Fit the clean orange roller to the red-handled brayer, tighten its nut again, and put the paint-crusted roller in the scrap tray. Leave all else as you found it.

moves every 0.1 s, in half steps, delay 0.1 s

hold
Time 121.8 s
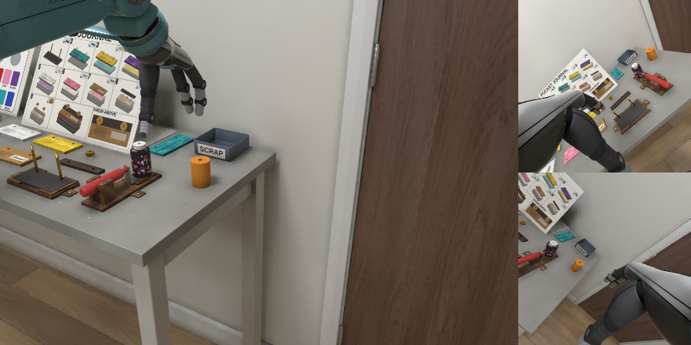C526 R468556418500600500547500588096t515488623i524605624m506606625e423511334 L364565452500600500453500412096t515512623i523394624m506394625e279528431

hold
Li501500500
Li502500500m501500500
Li502500500m502500500
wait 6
Ri501500500
Ri502500500m501500500
Rm502500500
hold
hold
Ri501500500
hold
hold
hold
hold
hold
Re502504500 Le500506500
hold
hold
hold
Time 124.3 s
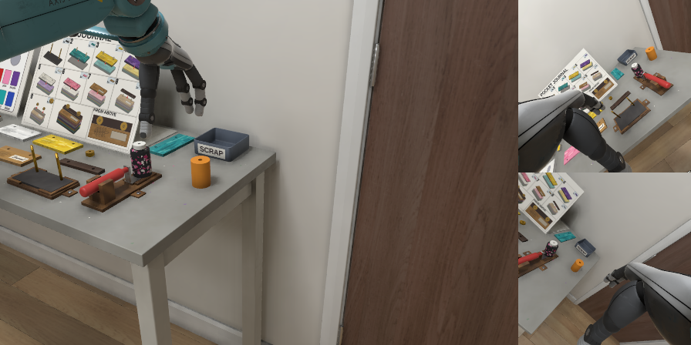C526 R468556418500600500547500588096t515488623i524605624m506606625e424511333 L364565452500600500452500412096t515512623i523394624m506394625e279528431

hold
B501498500
B503491500
B508479499
B513466498
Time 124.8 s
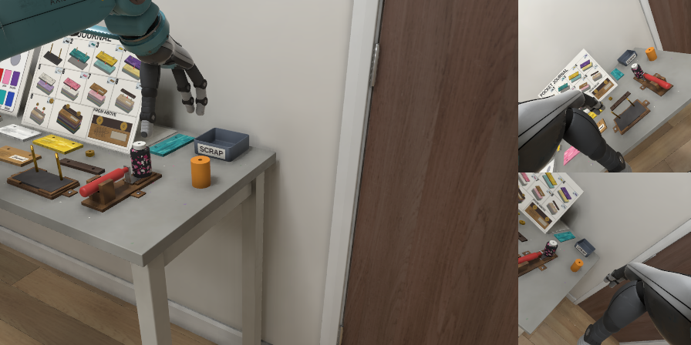C526 R470556418500600500547500588096t515488623i524605624m506606625e428511333 L366565451501600500452500412096t515512623i523394624m506394625e284528431

B517455497
B520447497
B521444497
B521445497
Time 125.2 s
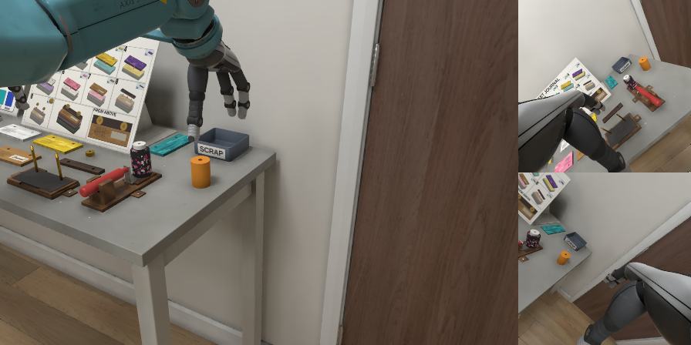C526 R496556413500600500548500588096t515488623i524605624m506606625e450511329 L392565448500600500452500412096t515512623i523394624m506394625e307528428

B520449497
B517456498
B513466498
B508478499
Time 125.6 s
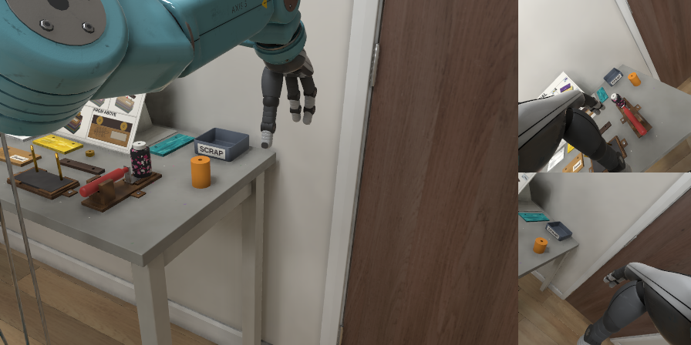C526 R518557409500600500549500587096t515488623i524605624m506606625e471511325 L414565444500600500451500413096t515512623i523394624m506394625e329528426

hold
hold
hold
hold
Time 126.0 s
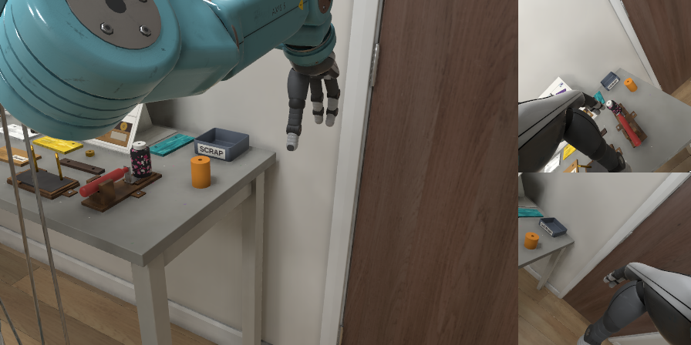C526 R519556409500600500549500587096t515488623i524605624m506606625e473511325 L415565444500600500451500413096t515512623i523394624m506394625e331528425

hold
hold
hold
hold
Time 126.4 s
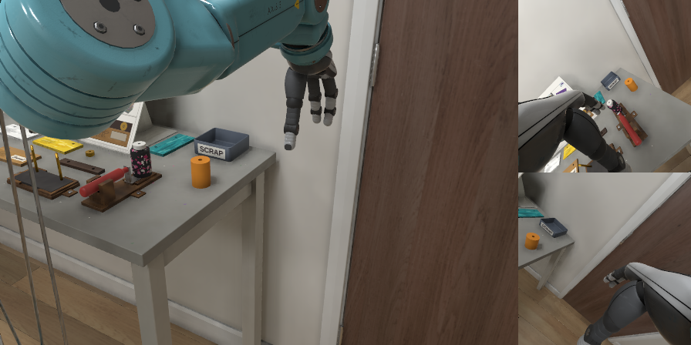C526 R519556409500600500549500587096t515488623i524605624m506606625e473511325 L416565444500600500451500413096t515512623i523394624m506394625e331528425

L500504502500506498500t500496501i500507501m500505500
L502506502502512498500i500508501
L501512504501522494500t500495501m500505500
L499516506500530492500t500493500i501504500m500505500
